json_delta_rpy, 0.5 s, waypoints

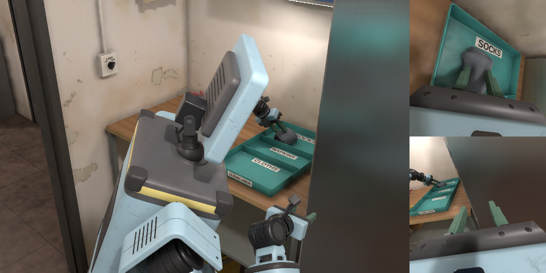R 405 31 185, 64 72 -27, 74 -67 0, 50. L 506 786 56, 67 5 -74, 59 -63 50, 34. Base. Camera 77 -955 969, 4 88 -47, 100 -5 0

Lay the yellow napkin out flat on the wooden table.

{"right": {"position": {"x": 0.1, "y": 0.0, "z": -0.1}}, "left": {"position": {"x": -66.4, "y": -39.5, "z": 103.0}, "rotation": {"roll": 17.6, "pitch": 16.3, "yaw": 2.4}}}
